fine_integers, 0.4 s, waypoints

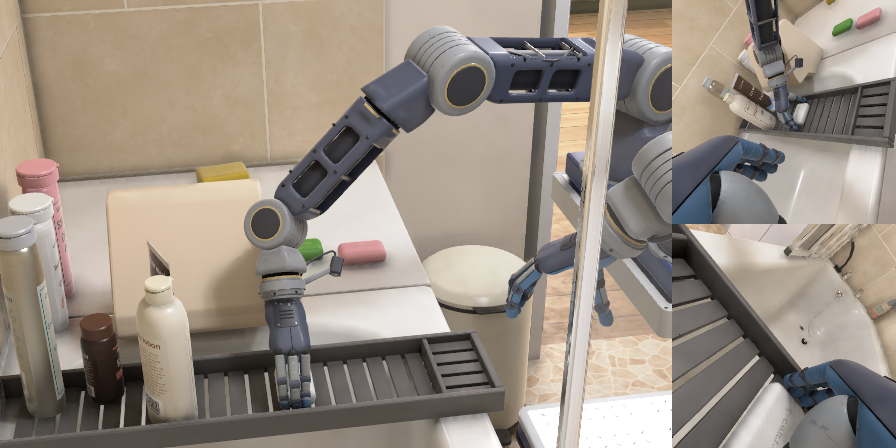R 776 128 33, 0 0 -100, 0 100 0, 81, tips 12 -14 102, 18 90 104, 4 88 106, -11 88 103. L 489 342 248, 0 0 -100, -87 50 0, 81, tips 13 10 103, 18 -89 104, 3 -89 105, -11 -90 102. Camera 869 1282 869, -12 -88 -46, -99 14 -2
77631,12838,3284,65,31406,-23,8060,1167,-1352,10202,1778,9037,10373,368,8827,10578,-1086,8830,10258,48862,34228,24789,-15673,27195,12,8060,1260,1029,10331,1774,-8899,10427,338,-8948,10526,-1056,-9013,10209

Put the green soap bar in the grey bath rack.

75545,11708,7978,81,31384,-7,8060,1269,-1150,10302,1771,9000,10425,365,8739,10572,-1086,8931,10258,48895,34256,24880,-15800,27122,32,8060,1260,1029,10332,1775,-8899,10427,338,-8948,10526,-1056,-9013,10209
